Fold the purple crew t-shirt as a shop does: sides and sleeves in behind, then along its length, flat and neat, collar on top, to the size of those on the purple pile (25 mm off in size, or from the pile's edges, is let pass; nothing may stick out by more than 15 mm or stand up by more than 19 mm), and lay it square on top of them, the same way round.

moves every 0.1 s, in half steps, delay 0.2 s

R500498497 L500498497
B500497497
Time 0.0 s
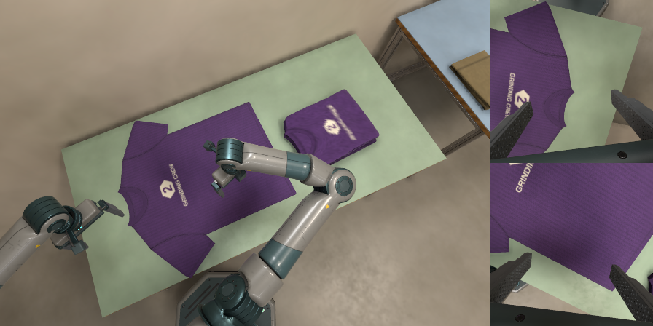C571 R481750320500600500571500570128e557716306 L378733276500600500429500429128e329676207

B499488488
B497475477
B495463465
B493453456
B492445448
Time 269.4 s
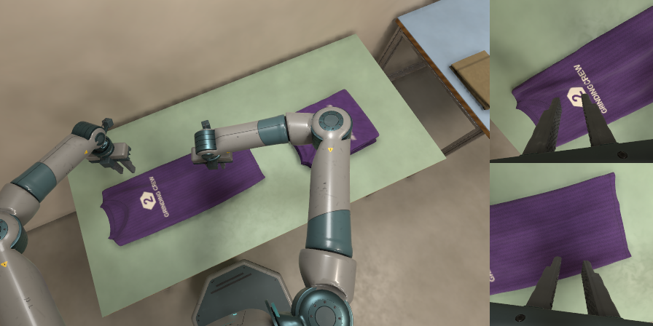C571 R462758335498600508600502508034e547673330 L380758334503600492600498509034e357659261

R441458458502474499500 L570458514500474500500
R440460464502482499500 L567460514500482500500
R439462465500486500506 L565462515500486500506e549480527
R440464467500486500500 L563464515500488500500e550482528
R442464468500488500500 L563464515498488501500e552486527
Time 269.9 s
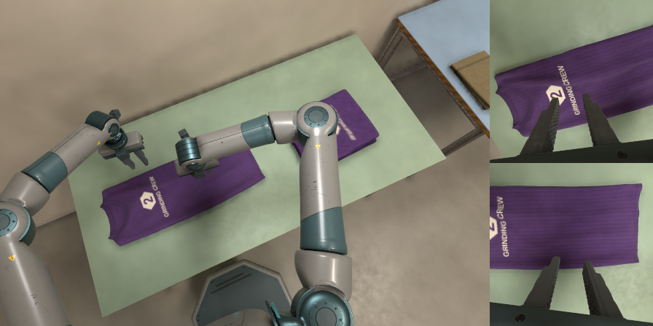C571 R450750327497600509596501528044e537669331 L394750337504600491596499529044e364654266

R442466468501488502500 L563466515500488500500
R442468468501488502500 L563466515500488500500
R443470470503488500500 L560468515500490500500
R444470471502490499508 L557470514500490500508
R445470473502490499500 L555472516500490500500
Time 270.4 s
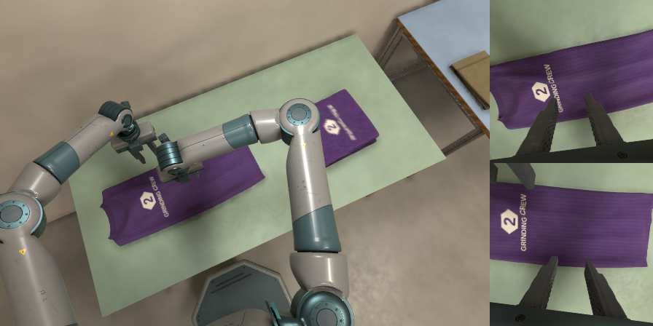C571 R439744321496600509593501536044e526665331 L406744340504600491593499537044e372650270

R450472475500490500500 L551474514500490500500
R462480480 L538480510
L522488505
hold
hold
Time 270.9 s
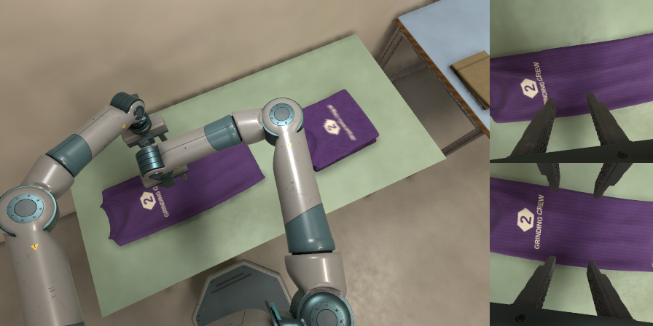C571 R430739317496599509591500542052e515663330 L415739344504599491591500542052e380649273

hold
L499498496
hold
hold
hold
hold
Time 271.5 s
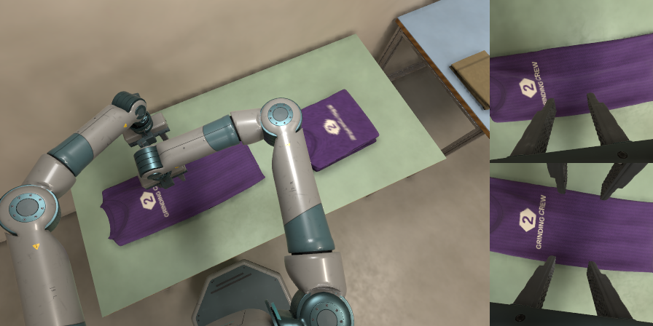C571 R429739317495599509591500542052e514663330 L416739344505599491590500543052e381648274

hold
L500498497
R499498496 L499500498
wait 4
R500500497 L500500497
R500508497e497508500 L500506497e510518505
R500520497e497520500 L500518497e510530505
R500534497e497534500 L500534497e508544503
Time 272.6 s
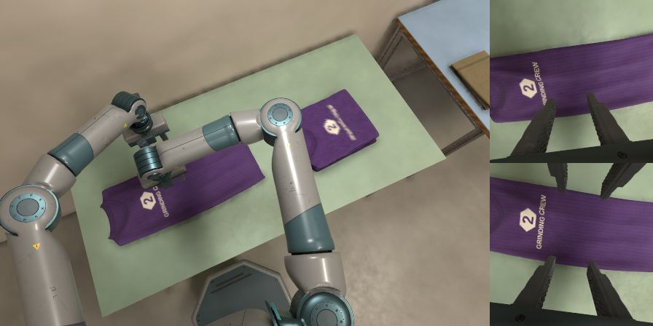C571 R429739316495599509591500542052e514663330 L416739344505599491590500543052e381649274

R500546497e497550500 L500546497e507558505
R500560497e497564500 L500560497e507568505
R500572497e497574500 L499570496e507578505
R500576497e497576500 L499574496e505582506
R502574499e497574500 L499574496e505580506
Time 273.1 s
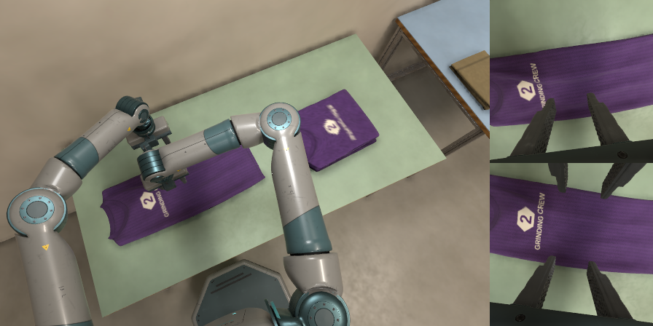C571 R429746316495599509591501542052e514669330 L416746344504599491590500543052e381655274

R502566499e497570500 L500568497e507578505
R500562497e498568501 L500562497e507574505
R500564497e497570500 L500564497e507574505
R500564497e497570500 L500562497e507574505
R500562497e497568500 L500562497e505574503
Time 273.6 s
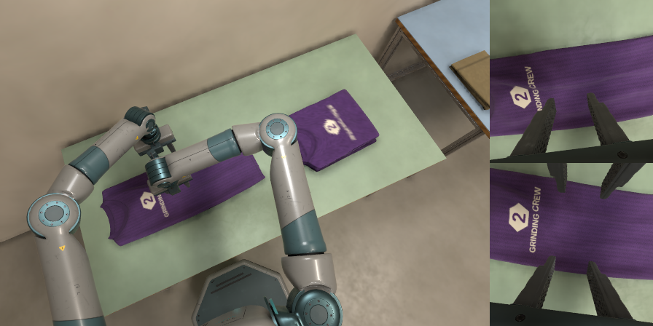C571 R429760316495599509591500542052e514682330 L416760344505599491590500543052e381669274

R500564497e497568500 L500564497e505574503
R500562497e497568500 L500562497e505572503
R500562497e497568500 L499562496e505572503
R500560497e497568500 L500560497e505572503
R500560497e497568500 L500560497e505572503
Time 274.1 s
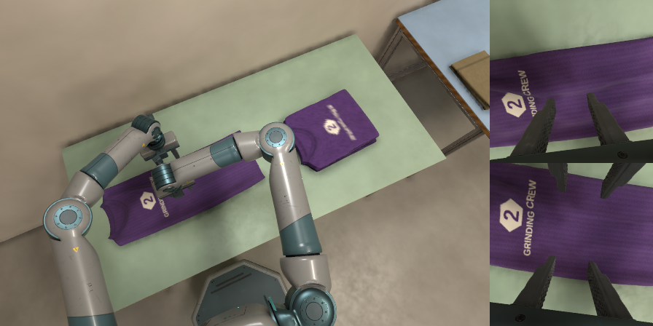C571 R429773316495599509591500542052e514695330 L416773344505599491590500543052e381682274

R499564498e497568500 L500562497e505574503
R500562500e497568500 L500562497e505574503
R502556499e500564500 L500556497e505570503
R502544499e500554500 L500546497e505562503
R500530497e500540500 L500530497
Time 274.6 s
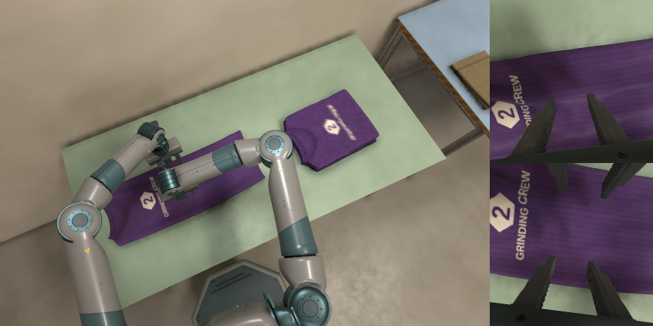C571 R429785316495599509591500542052e514707330 L416785344505599491590500543052e381694274

R500516497
hold
hold
hold
R500502497 L499502498
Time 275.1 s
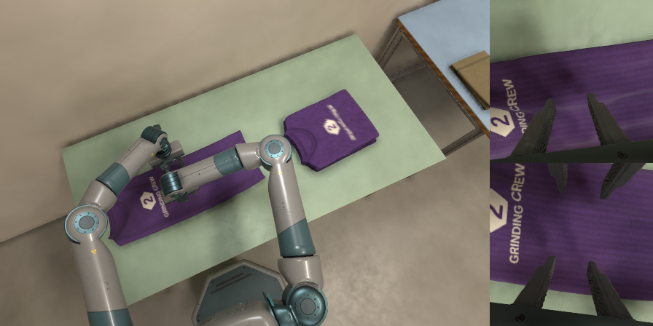C571 R429791316495599509591500542052e514714330 L416791344505599491590500543052e381701274

R500506494 L497506500
R501512492 L495512504
R501520489499500498500 L494520505501500502500
R502528487 L492528509504500502500
R504536486496500498500 L492536509
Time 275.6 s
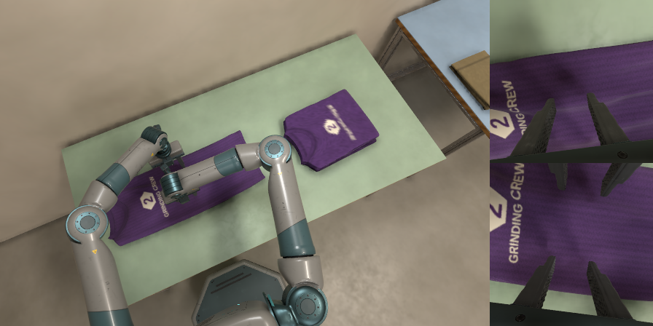C571 R429793316495599509591501542052e514715330 L416792345505599491590500543052e382701274

R504540486496500498500 L492540509504498502500
R504544489 L494544505504498502500
R502544493 L496546501
R500544494 L499544498
R499538496 L499540498
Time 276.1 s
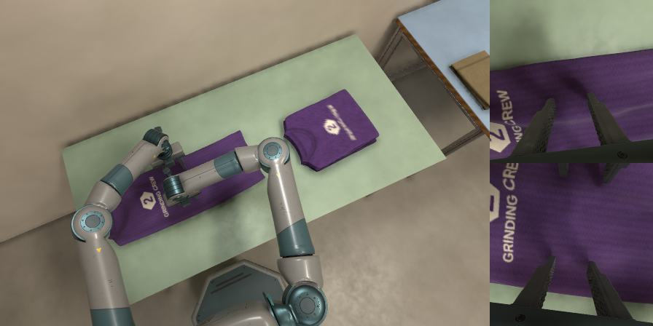C571 R430800314496600507591500542052e513719330 L414800347504600493590500543052e382706275

R499532498 L500534497
R502526499 L500526497
R502516499 L502516499
hold
hold
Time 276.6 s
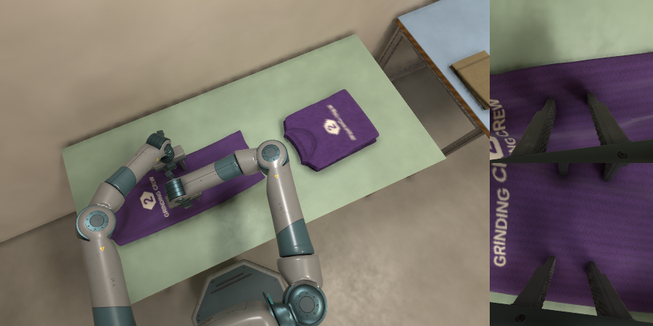C571 R430806314497600507591500542052e513724330 L414806347503600494590500543052e383711275

R500504500499500498500
hold
L500504497
hold
hold
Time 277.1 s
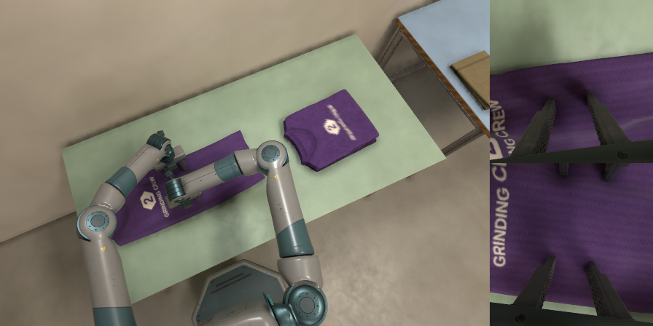C571 R430807314497600506591500542052e512724330 L414807347503600494590500543051e383711276

hold
R500504497500500500493 L500504497500500500493
hold
hold
hold
R502504499500500500495 L500504497500500500496
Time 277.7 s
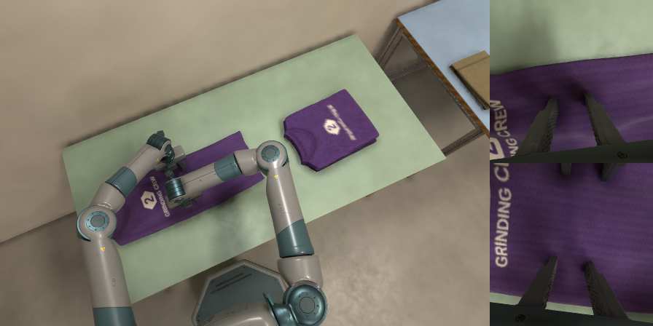C571 R430807314497600506591500542045e512724330 L414807347503600494590500543045e383711276

hold
hold
hold
R502504499500500500495 L500504497500500500494
hold
hold
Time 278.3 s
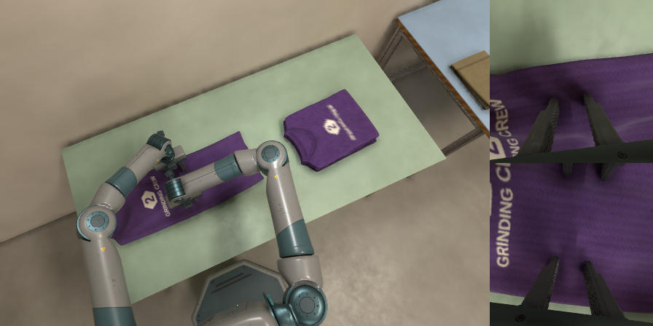C571 R430807314497600506591500543037e512724330 L414807347503600494590500543036e383711276

hold
R500504497500500500493 L500504497499500498494
hold
hold
hold
hold
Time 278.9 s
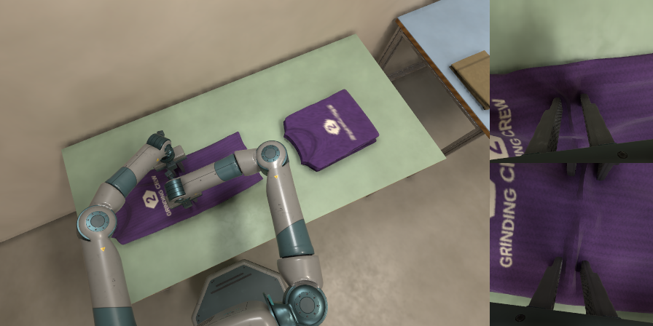C571 R430807314497600506590500543031e512724330 L414807347503600494590500543031e383711276

R502504499500500500495 L500504497500500500494
hold
hold
hold
R500504497500500500494 L500504497500500500494
hold
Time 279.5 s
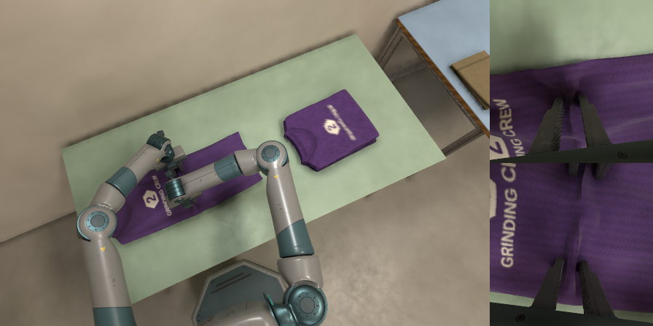C571 R430807314497600506590500543026e512724330 L414807347503600494590500543026e383711276

hold
hold
R499504498500500500494 L499504496500500500494
hold
hold
R502504499
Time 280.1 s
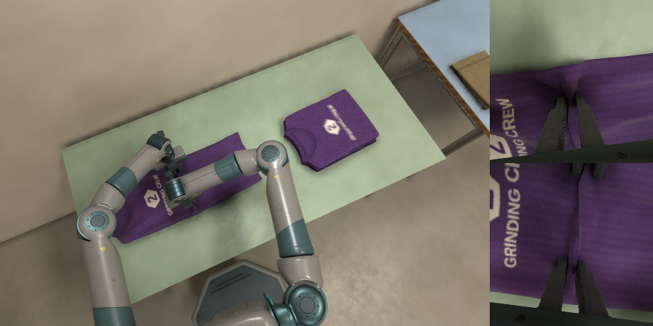C571 R430807314497600506590500543017e512724330 L414807347503600494590500543017e383711276

R502504499500500500493 L500504497499500498494
hold
R502504499500500500495 L502504496499500498495
hold
hold
hold
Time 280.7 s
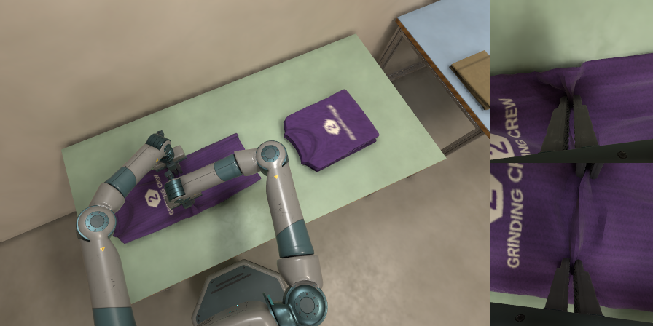C571 R429807314497600506590500543008e512724330 L414807347503600494590499543008e383711275

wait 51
R495496497 L495496494
R489490493 L489488491
R481478490 L481478487
R474468485 L474468485
R470460481 L467458483
R466454479 L466452482
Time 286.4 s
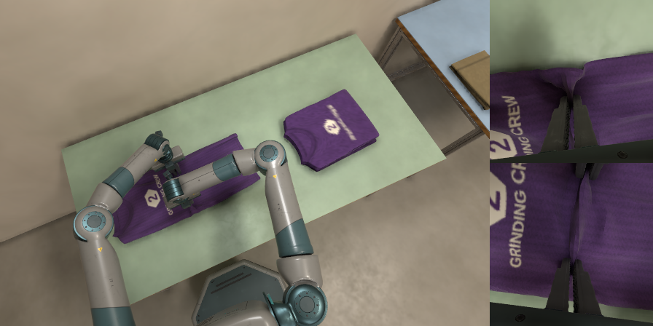C571 R428806313497600506590500543007e511724330 L413806346504600494590499543007e381710275

R463450479 L462450480
R458446478 L458446478
R454440476 L452440475
R451436473 L448436473
R446432470 L445432473
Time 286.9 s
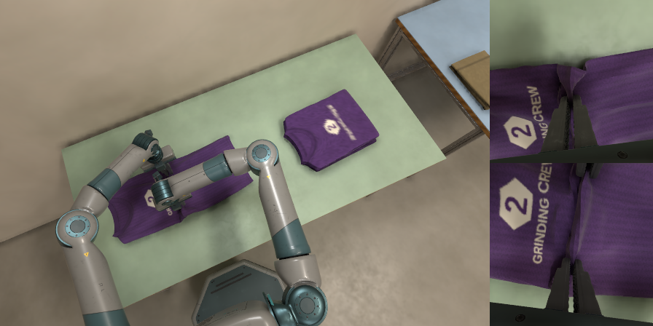C571 R421797310497600506590500543007e504719329 L405797343504600494590499543007e374704271

R446428470 L443430470
R442426468 L439424468
R437422467 L437422467
R435420466 L435418466e463450460
R430416465500500503500 L432416463498500501500e465452459
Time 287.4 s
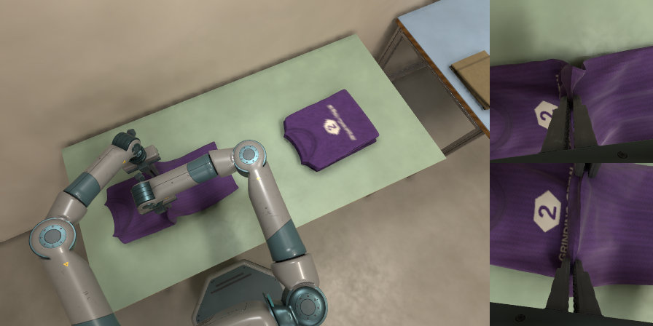C571 R410783304497600506590500543007e494712325 L394784338504600494590499543007e365695264

R429414463 L429414463
R428412462 L428414462
R425412461500500503500 L425412461498500504500
R425412461 L424412460
R422410461498500504500 L424410460
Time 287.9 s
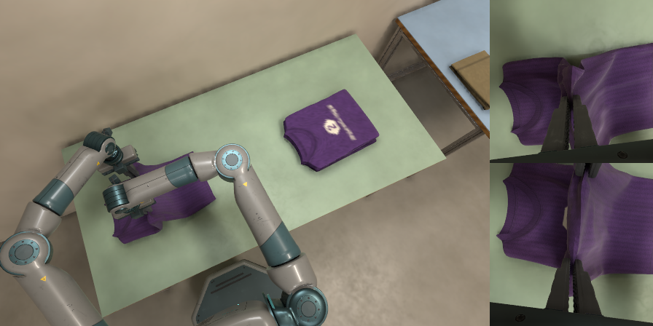C571 R397768298497600506590501543007e482703319 L381768331503600494590500543007e357685255

R425410461 L424410460497500503500
R425408461498500504500 L425408459497500503500
R427408460498500504500 L427408460498500504500
R431406459500500506500 L428406459498500504500
R432406458500498506500 L431404456497500505500
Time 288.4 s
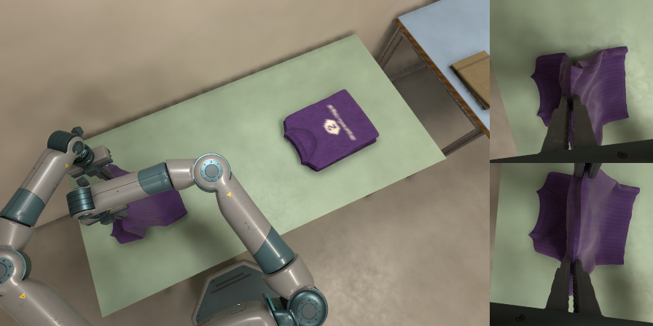C571 R381751291495600505590502543007e468694309 L365751324502600493590502543007e350677245

R437404454498498507500 L433402452495498507500
R440402451497496508500 L435402448497496508500
R446404449496494511500 L438404445495494510500e499458462
R453410448496492511500 L442410441495492510500
R460420447496490511500 L451418442493490511500
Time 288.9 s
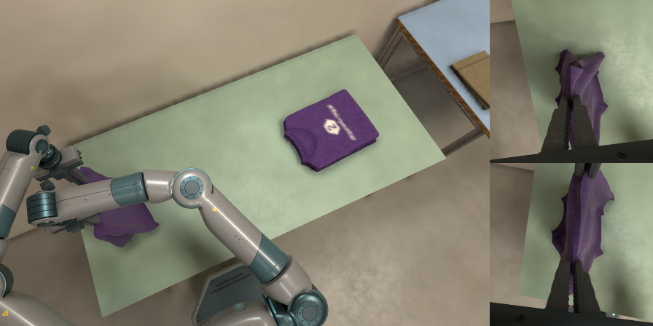C571 R368733282491600503590506544007e457685295 L352733315498600492589505544007e347670236

R469430448496490511500 L458430441493490511500
R479444447496490511500 L465444440493488511500
R487454448496488511500 L474456438493488511500
R497464444493486511500 L483464433493486511500
R506470439493484511500 L489470428493484511500
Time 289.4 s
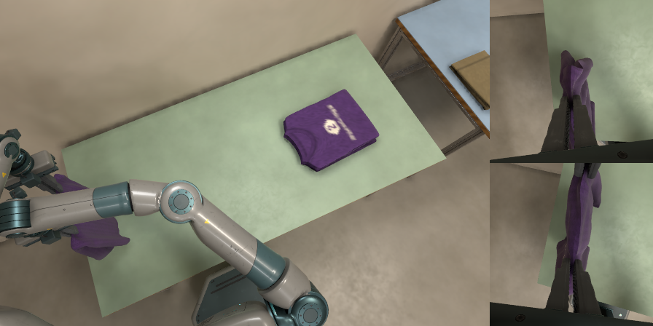C571 R361719272485599500586513549007e452678286 L342719304493599488586513550007e346662228

R515474437492482509500 L495474426493484511500
R519480436492482509500 L499478425492482509500
R520482441494482508500 L503484426494482508500
R521488445494484508500 L505486432494484508500
R521490453495486507500 L506490439494486505500e494486465
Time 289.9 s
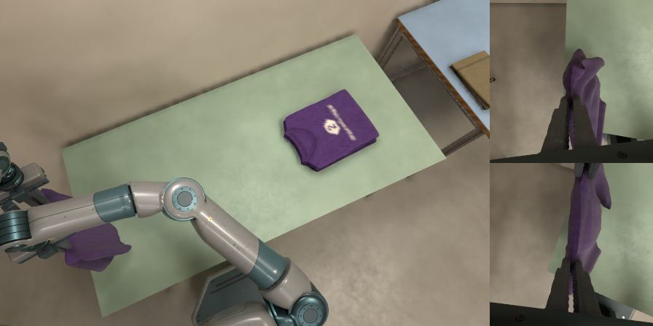C571 R362714261479597494579521557007e453676286 L340714291487598483579521558007e343658219

R520492459495488507500 L507492449494488505500e496488474
R515494471495492504500 L506494464495490504500
hold
hold
hold
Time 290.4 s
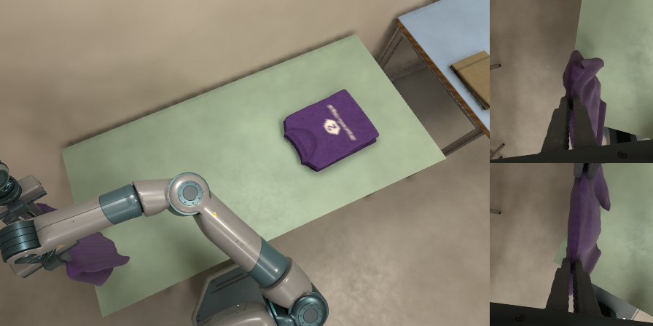C571 R364712253475596489573526563007e456676290 L340713281486597479573525563007e341655211

R503498497500498500500
R504498499
hold
hold
hold
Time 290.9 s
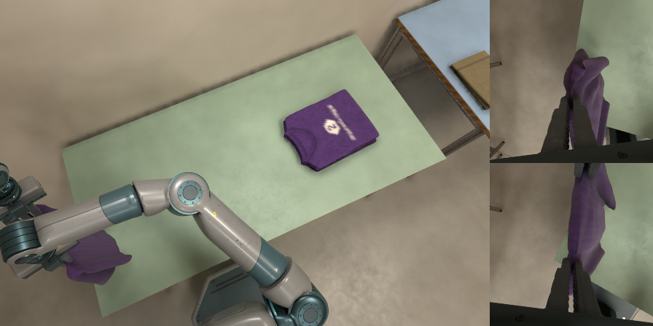C571 R365712253476596488573526564007e456676290 L340713280485596478572526564007e341655210

hold
R504498499 L506498500
R507496499
hold
L506496500
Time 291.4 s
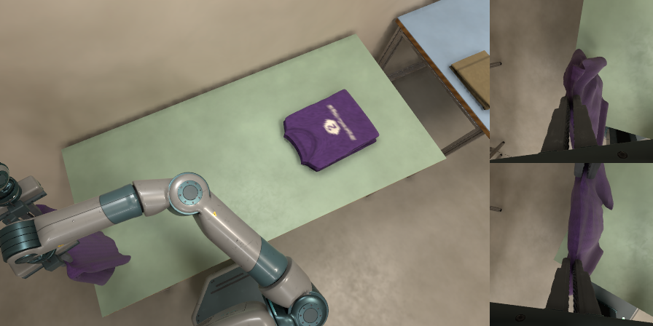C571 R365713253476596488572526564007e456676290 L340713280485596478572526564007e341655210

R504498499
hold
hold
hold
hold
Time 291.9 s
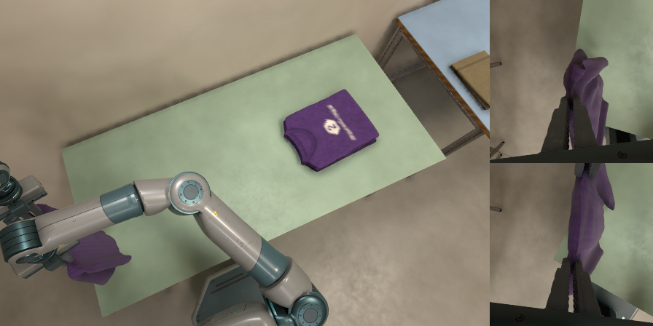C571 R365712253476596488572526564007e456676290 L341713280485596478572526564007e341655211

hold
hold
hold
hold
hold
hold
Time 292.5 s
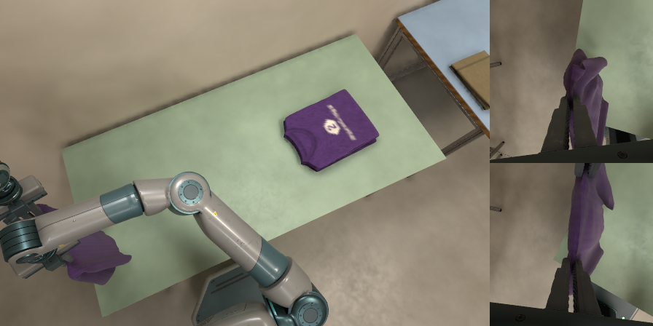C571 R365713253476596488572526564007e456676290 L341713280485596478572526564007e341655211

hold
R498498510 L498498510
R494498524 L494498524
R488500539 L490500538
R488500547 L488502547
R487502553500502500500 L487504553
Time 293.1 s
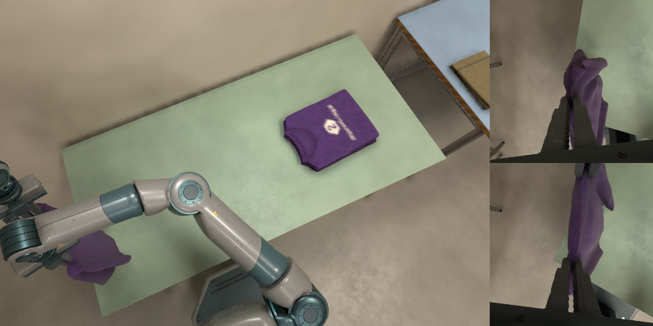C571 R365712253476596488572526564007e456677290 L340713281485596478572526564007e342655212

R489504554 L489506554
R490508556 L491508557501502502500
R492512559 L492510559
R497514561 L497514561
R501518562 L499518561
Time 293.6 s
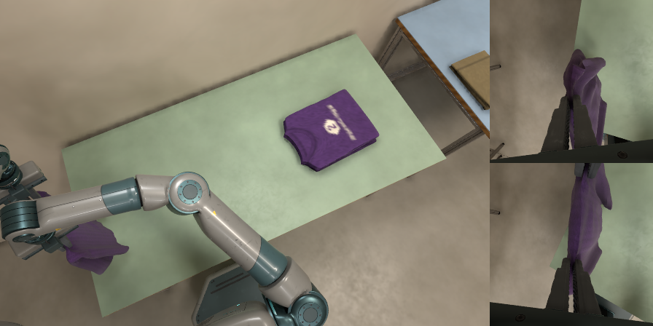C571 R362713263476596488573526563007e455678291 L337714290486596477572526564007e345657222

R509526563 L509526563
R516536565498500501500 L516536565
R527548566 L527546566501500504500
R539556564496500501500 L539556564
R551562557 L550560555501502504500
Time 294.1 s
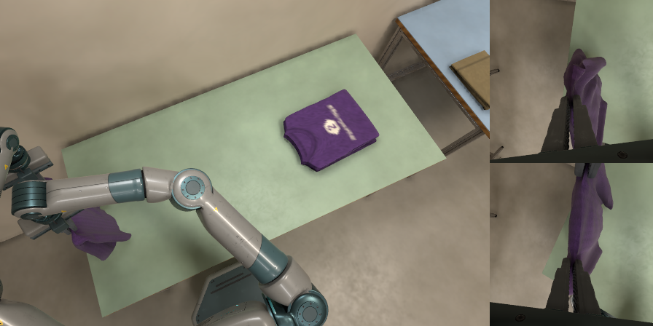C571 R361718276476596488573526563007e457682294 L337718304485596478573526564007e350662234

R559562544 L559562544501502504500e530526551
R565562534498500501500 L565562534e528522542
R570562524497500503500e569548565 L572562526500502503500
R575564520 L576564522
R579564519497502503500 L581564521500502503500
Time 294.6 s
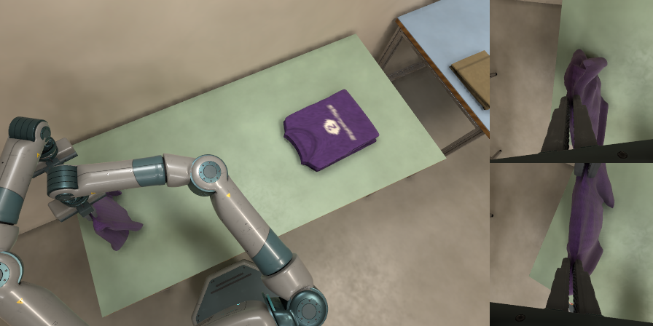C571 R370730287475596486573528563007e467691307 L345730315483596478573528563007e356667244

R582566517 L583564521500502503500
R584566515498502501500 L587564518498502501500
R584564515498502501500 L587564518498504501500
R583564514498504501500 L585564517498504501500
R581562515498504501500 L585562520498504501500
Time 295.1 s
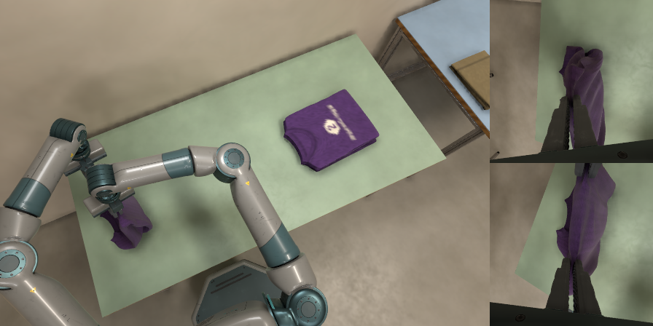C571 R382741291473595485573530562007e482700319 L358742319481596477573529562007e360670250

R578560515496504501500 L584562518498504501500
R575558515496506501500 L582558519498506501500
R573558514497508500500 L579558519498508501500
R570556511498508501500 L577554519500508503500
R566554510498510501500 L577552519500510503500
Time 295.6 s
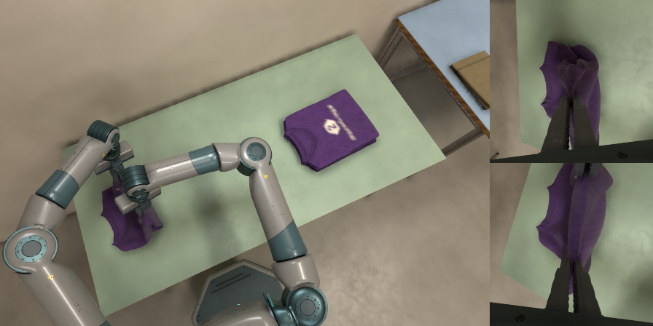C571 R399755294472595485574532559007e498709326 L376755323479595476574531559007e367675258

R563550509498510501500 L574550519500510503500
R560548509498510501500 L572548517500510500500
R555544509498510501500 L568546515500510500500e551532538
R552542508498510501500 L563542515500512500500e550528534
R548538507498510501500 L560538515500512500500
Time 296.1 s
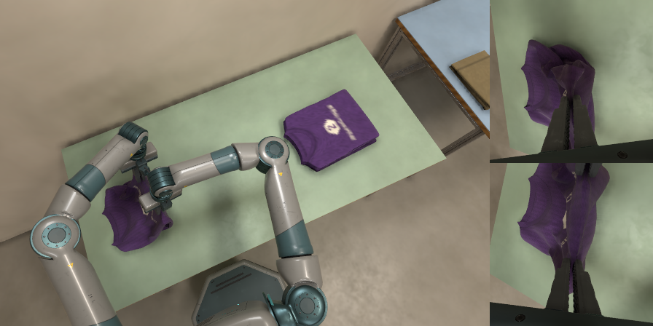C571 R412766297469594486577533554007e512717330 L390766327476594477577533554007e376681265

R545536506499512498500 L556536513500512500500
R541534505499510498500 L552532511500510500500
R535530504500510500500 L547530512500510500500
R531526502500508500500 L542526509501508502500
R528522502500508500500e535510501 L538522507501508502500
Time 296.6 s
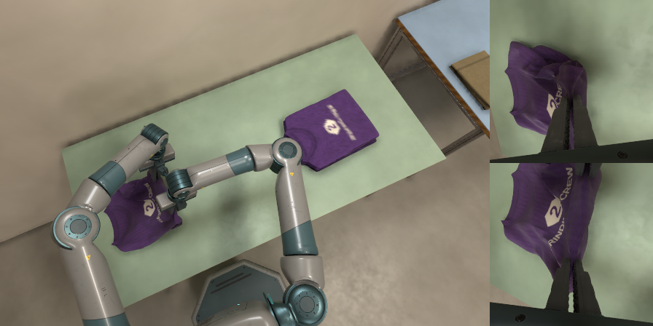C571 R420773299468594487581534549007e522722331 L401773330474594478581533549007e384685271

R520514502 L524514503
hold
L504502499
hold
hold
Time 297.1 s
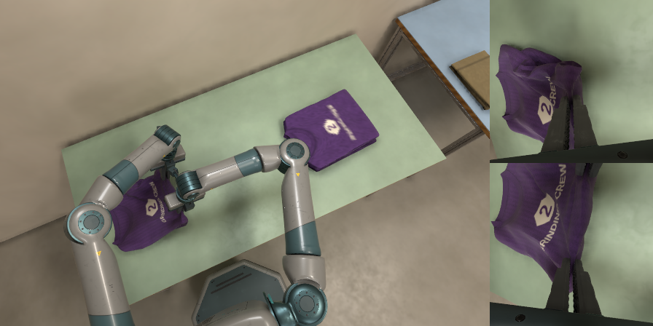C571 R426778300467594489583534544007e528724331 L408778332472594480583534545007e389688273

R500498497
hold
hold
R499498496 L496498495
R496498495
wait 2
L497498497
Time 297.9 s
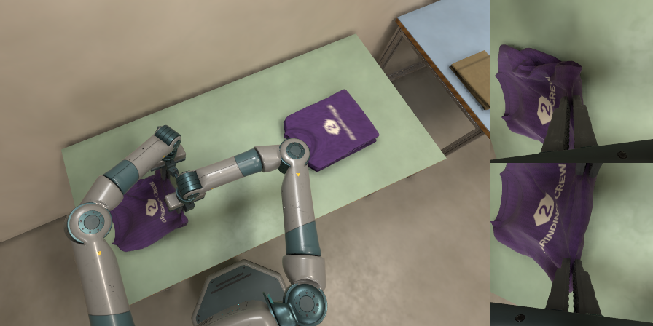C571 R426778300468594489583534544007e528724331 L408778332473594480583534545007e389688273

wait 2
R500492497 L500492497
R499484498500502500500 L502484499500502500500
R500472500 L500472500
R498462501 L501460502500504500500
R498452501500504497500 L501450504502504499500
